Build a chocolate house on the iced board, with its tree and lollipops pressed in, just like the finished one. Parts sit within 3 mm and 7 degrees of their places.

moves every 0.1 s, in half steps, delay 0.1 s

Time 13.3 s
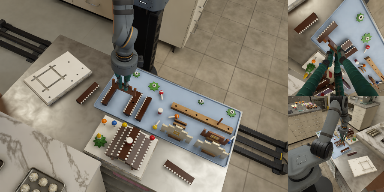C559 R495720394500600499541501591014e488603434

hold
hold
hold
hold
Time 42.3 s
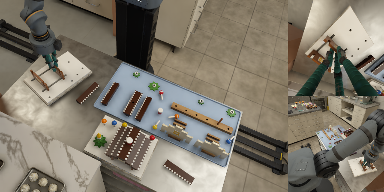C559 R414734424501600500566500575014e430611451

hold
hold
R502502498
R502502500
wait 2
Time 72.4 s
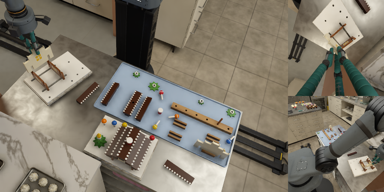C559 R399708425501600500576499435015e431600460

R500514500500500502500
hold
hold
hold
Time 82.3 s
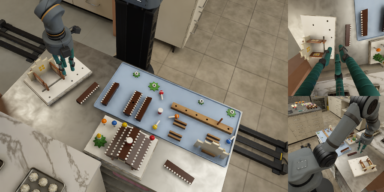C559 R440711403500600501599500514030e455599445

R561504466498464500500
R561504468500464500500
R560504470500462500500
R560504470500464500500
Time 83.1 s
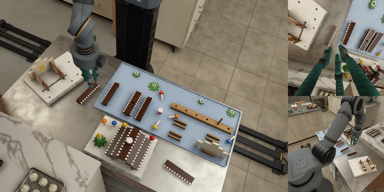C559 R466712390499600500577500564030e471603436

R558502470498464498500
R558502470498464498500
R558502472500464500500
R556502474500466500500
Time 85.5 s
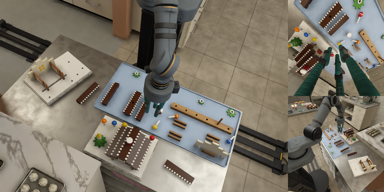C559 R532713359499600500541501591030e526608411

B501570499
B501569500
B500566500
B500562500
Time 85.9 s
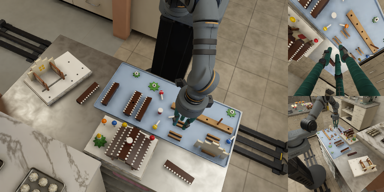C559 R559713346499600500541500591030e553608398

B501557499
B501552499
B501545500
B500538500
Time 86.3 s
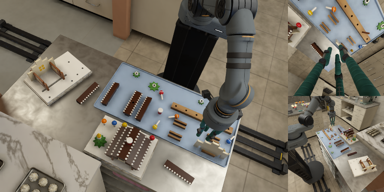C559 R583713335499600500541500591030e580608386

B500529500
B501521500
R496500499 B500512500
hold
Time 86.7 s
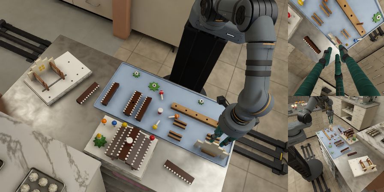C559 R592713331499600500541500591030e589608382

hold
hold
hold
hold
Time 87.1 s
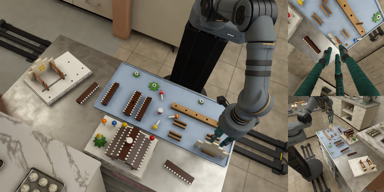C559 R591713332499600500542500591030e589608382

hold
hold
hold
hold
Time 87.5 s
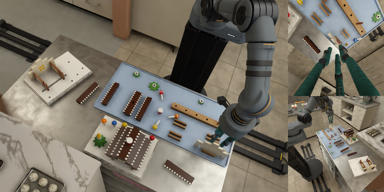C559 R592713331499600500541500591030e589608382

hold
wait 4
R500508500
R502516500
R502526498
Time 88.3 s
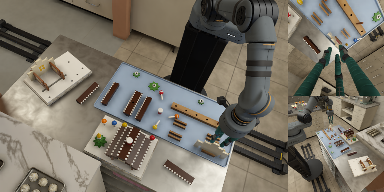C559 R592714331499600500541501591030e589609381

R502532498
R502536498
R504538499
R504536499
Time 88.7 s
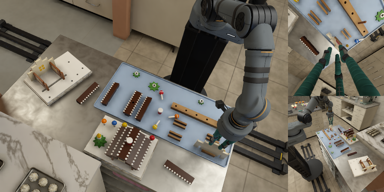C559 R592721331499600500541500591030e590614378

R504534501
R504528501
R502520502
R502510500
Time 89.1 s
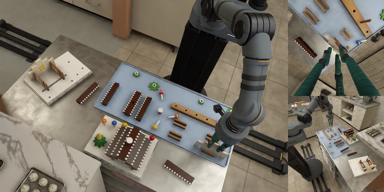C559 R593728331499600500541500591030e590617377

R500504500
hold
hold
R500500500500500500479
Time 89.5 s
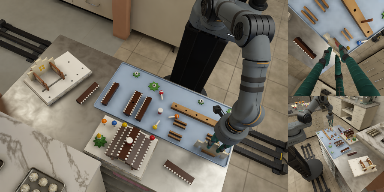C559 R593729331499600500541500591030e590617376

hold
hold
hold
hold
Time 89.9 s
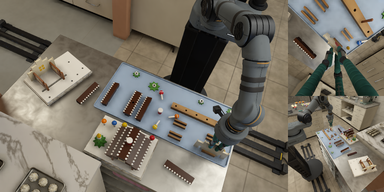C559 R593729331499600500541500591016e590617376

hold
hold
hold
hold
hold
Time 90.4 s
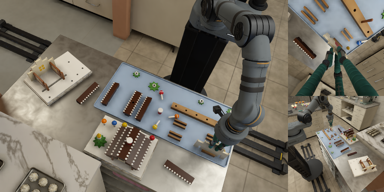C559 R593729331499600500541500591015e590617376

hold
hold
hold
hold
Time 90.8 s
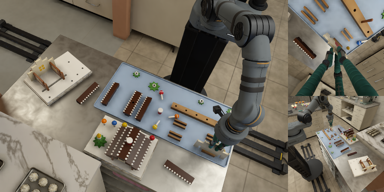C559 R593729331499600500541500591015e590617376

hold
hold
hold
hold
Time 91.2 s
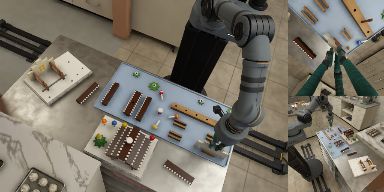C559 R593729331499600500541500591015e590617376

hold
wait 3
R500490500
R500480500
R500462500
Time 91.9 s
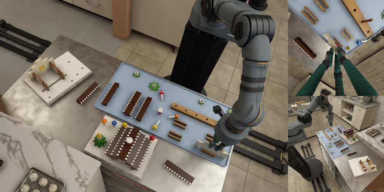C559 R593728331499600500541501591014e590616377

R500448500
R500440500
R500438500
R500440498
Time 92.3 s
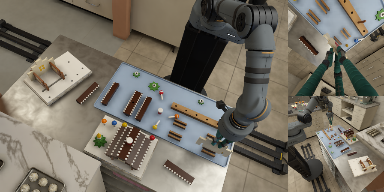C559 R593717331499600499541501591014e590609381

R500446500
R502460500
R502474500
R500488500
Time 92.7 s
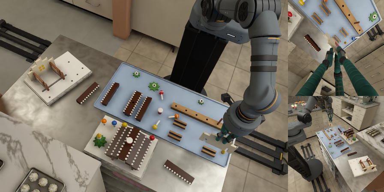C559 R593706331499600500541501591014e590605384

hold
hold
hold
hold
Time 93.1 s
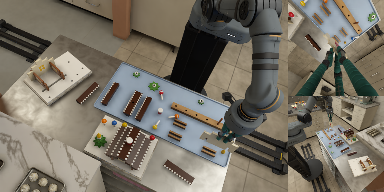C559 R593706331499600500541500591014e590605384

hold
B500497500
B500490500
B500481500
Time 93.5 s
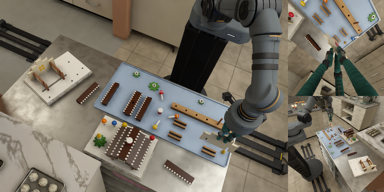C559 R593706331499600500541500591014e589605384

B500472499
B499464499
B499456499
B500449500
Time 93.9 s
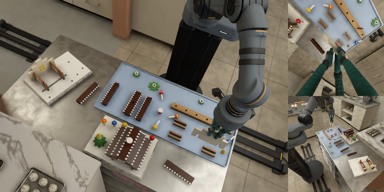C559 R583706336499600500542500591014e580605389

R498498500 B500443499
B500439499
B499435499
B499432499
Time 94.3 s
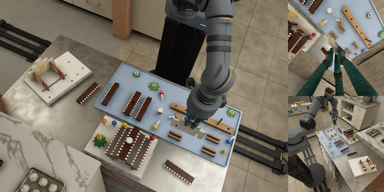C559 R560706345499600500542500591014e557605398

B500430499
B500430499
B500431499
B500433499
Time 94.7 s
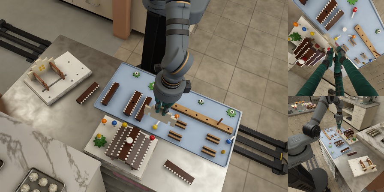C559 R529706360500600500542500591014e523605414

B499436499
B500441499
B501446499
B500452499
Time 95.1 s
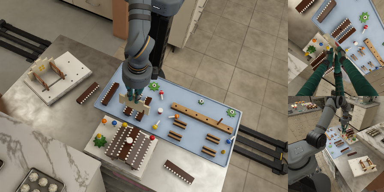C559 R504705371500600499542501591014e498605425

B499459499
B500466500
B501475500
B500484500
